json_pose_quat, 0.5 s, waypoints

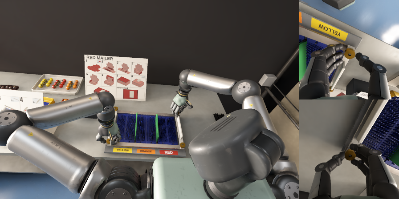R 628 -67 44, -7 0 -100, -51 86 3, 23, tips 0 -19 145, 23 10 145, 0 22 148, -23 10 145. L 399 332 49, 6 0 -100, -31 95 -2, 33, tips 0 26 145, 23 -24 147, 0 -24 147, -23 -24 146. Base. Camera -83 214 806, 73 -9 -68, -2 -99 11
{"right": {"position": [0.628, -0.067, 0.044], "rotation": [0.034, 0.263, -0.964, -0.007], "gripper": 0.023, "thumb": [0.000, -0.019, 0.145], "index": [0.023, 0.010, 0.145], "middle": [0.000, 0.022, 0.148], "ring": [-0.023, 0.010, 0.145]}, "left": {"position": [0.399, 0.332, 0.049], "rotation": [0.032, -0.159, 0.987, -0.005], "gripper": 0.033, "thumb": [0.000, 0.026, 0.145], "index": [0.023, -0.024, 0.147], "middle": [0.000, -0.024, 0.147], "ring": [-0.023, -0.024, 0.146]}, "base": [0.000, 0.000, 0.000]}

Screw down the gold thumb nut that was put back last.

{"right": {"gripper": 0.008, "thumb": [0.000, -0.015, 0.144], "index": [0.023, 0.011, 0.146], "middle": [0.000, 0.012, 0.145], "ring": [-0.023, 0.011, 0.145]}, "left": {"position": [0.399, 0.332, 0.044], "rotation": [0.030, -0.268, 0.963, -0.007], "index": [0.023, -0.023, 0.146]}}
